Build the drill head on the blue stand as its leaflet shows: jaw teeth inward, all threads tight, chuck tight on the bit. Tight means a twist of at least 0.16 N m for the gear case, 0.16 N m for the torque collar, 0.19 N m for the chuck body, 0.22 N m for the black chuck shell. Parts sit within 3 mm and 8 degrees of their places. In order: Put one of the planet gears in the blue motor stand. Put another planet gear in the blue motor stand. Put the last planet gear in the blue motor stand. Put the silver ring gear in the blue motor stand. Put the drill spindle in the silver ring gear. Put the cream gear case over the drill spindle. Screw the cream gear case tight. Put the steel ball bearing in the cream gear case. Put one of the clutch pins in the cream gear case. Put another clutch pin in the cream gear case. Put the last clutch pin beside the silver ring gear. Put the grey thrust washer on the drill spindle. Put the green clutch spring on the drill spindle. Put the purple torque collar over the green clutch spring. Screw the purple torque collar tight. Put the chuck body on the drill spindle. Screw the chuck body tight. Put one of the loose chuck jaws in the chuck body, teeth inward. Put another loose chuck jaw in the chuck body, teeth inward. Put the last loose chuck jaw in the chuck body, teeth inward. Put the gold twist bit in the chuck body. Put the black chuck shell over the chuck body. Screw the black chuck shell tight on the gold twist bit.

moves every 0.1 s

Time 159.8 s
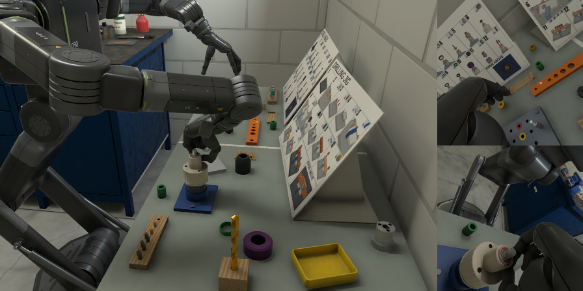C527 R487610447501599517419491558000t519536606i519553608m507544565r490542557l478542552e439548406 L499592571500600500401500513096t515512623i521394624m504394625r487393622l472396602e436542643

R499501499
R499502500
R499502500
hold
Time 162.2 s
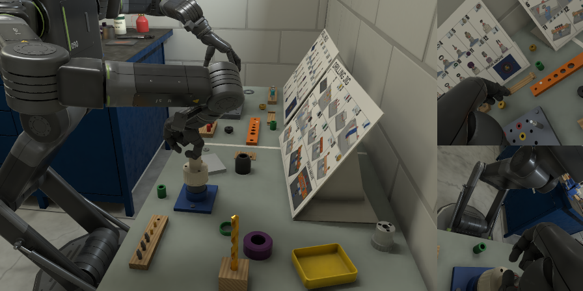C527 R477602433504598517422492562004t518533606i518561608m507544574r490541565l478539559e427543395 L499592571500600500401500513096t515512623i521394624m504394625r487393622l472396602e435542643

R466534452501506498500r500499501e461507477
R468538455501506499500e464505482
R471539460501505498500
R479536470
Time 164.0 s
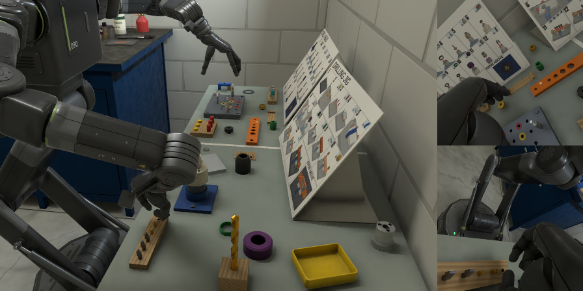C527 R463624413508598518427493568004t518533606i518561608m507544574r490540566l479539560e411549387 L499592571500600500401500513096t515512623i521394624m504394625r487393622l472396602e436542643

R500523501
R500519500
R500511501
R499504500
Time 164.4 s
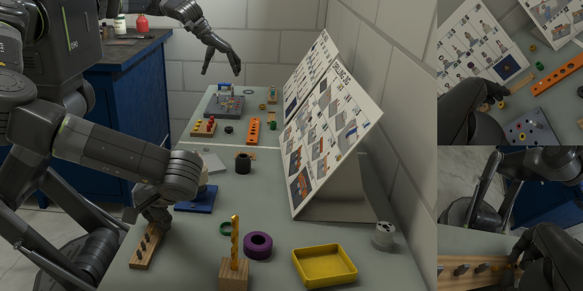C527 R464632413508598519427493568004t518533606i518561608m507544574r490540566l479539560e413552389 L499592571500600500401500513096t515512623i521394624m504394625r487393622l472396602e436542643

hold
hold
R499489500
R500481500
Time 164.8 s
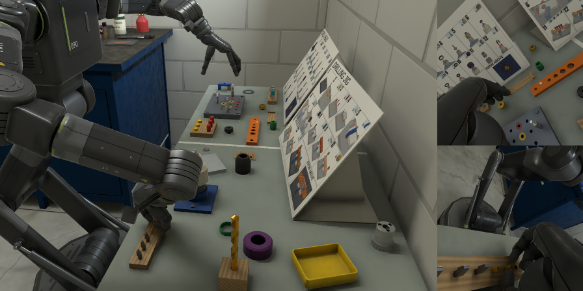C527 R463630413508598518427493568004t518533606i518561608m507544574r490540566l479539560e412552389 L499592571500600500401500513096t515512623i521394624m504394625r487393622l472396602e436542643

R500475500
R499479500e496489496
R499486500
hold
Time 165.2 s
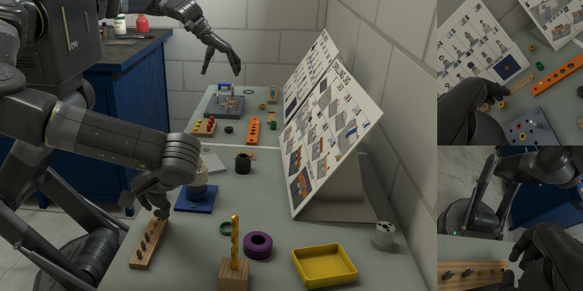C527 R463623413508598518427493568004t518533606i518561608m507544574r490540566l479539560e411548387 L499592571500600500401500513096t515512623i521394624m504394625r487393622l472396602e436542643

hold
hold
R500509501
R500518501
R499523501
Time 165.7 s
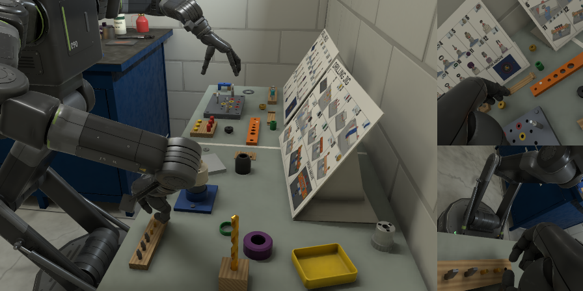C527 R463627413508598519427493568004t518533606i518561608m507544574r490540566l479539560e412550388 L499592571500600500401500513096t515512623i521394624m504394625r487393622l472396602e436542643

R500518500
R499511500
R500504500
hold
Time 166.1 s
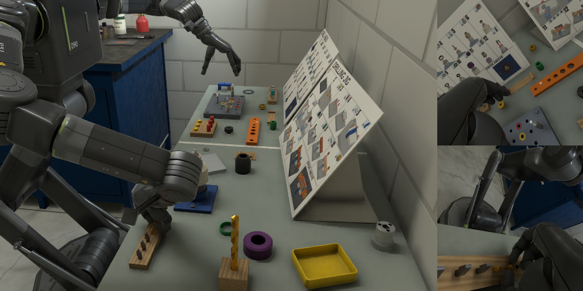C527 R463632413508598519427493568004t518533606i518561608m507544574r490540566l479539560e413552389 L499592571500600500401500513096t515512623i521394624m504394625r487393622l472396602e436542643

hold
hold
Rt500505500i501495500
hold
Ri500495500
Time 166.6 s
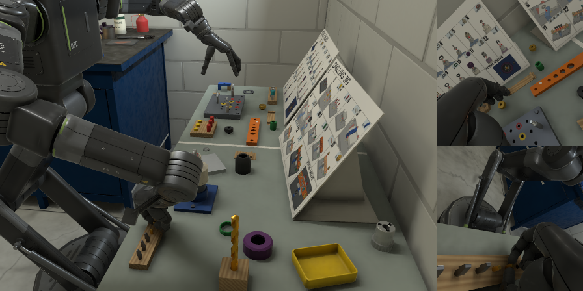C527 R463632413508598518427493568000t518537606i519557608m507544574r490540566l479539560e413552389 L499592571500600500401500513096t515512623i521394624m504394625r487393622l472396602e436542643

Ri500495500
Rt500499500i500495500
Rt500498499i500499498
Rt500501498i500498497m500500497r500500497l500500498
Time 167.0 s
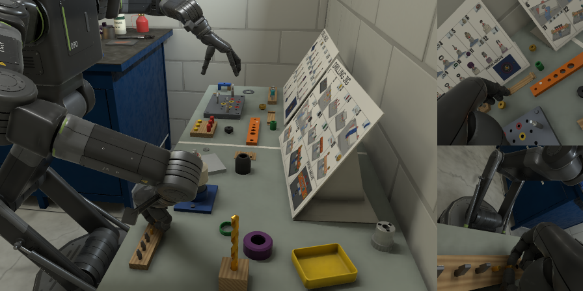C527 R463632413508598518427493568000t518535606i519554607m507544574r490540566l479539559e413552389 L499592571500600500401500513096t515512623i521394624m504394625r487393622l472396602e436542643

Ri500499498l501500497
Rt500504499i500497500m500500497r500500497
Rm500500497r500500497l501501497
Rm500500497
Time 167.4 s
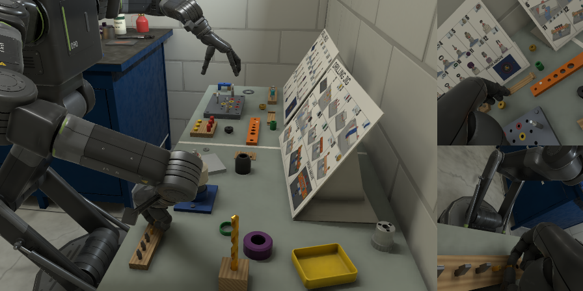C527 R463632413508598518427493568000t517537606i519554608m507544570r490540562l479540556e413552389 L499592571500600500401500513096t515512623i521394624m504394625r487393622l472396602e436542643

Rt501504499i501497499m500500497r500500497l500500498
Ri501496498m500500497r500501497l500500498
R499497500500501500500m500500497
R499487500500503500500m500500497l500501498
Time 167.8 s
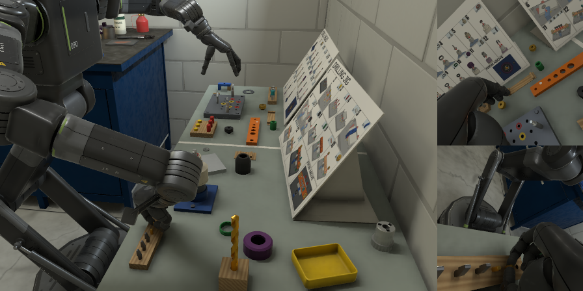C527 R463631413508598518427493568000t518537606i519554608m507544566r490541559l479540553e413552389 L499592571500600500401500513096t515512623i521394624m504394625r487393622l472396602e436542643

R500477501500507500500
R502470503501516500500m500501499r500501499l500501499
R504469505501525500500
R506471507501532500500e473484488
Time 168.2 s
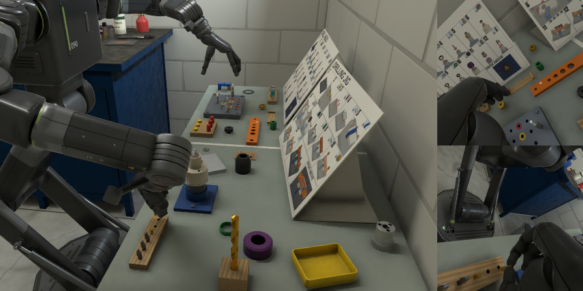C527 R465621414512598516445493584000t518537606i519554608m507545565r490542558l478541552e407548385 L499592571500600500401500513096t515512623i521394624m504394625r487393622l472396602e436542643

R508473509502535500500e472484489
R510477512502536501500
R512479513502536500500
R514482514502536500500
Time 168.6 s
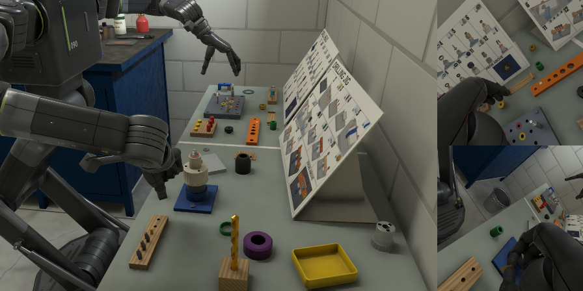C527 R469612418518598511490491599000t518537606i519554608m507545565r490542558l478541552e396543382 L499592571500600500401500513096t515512623i521394624m504394625r487393622l472396602e435542643

R514484514502536499500
R515486515502536499500
R515488515501536499500
R515489515501535500500
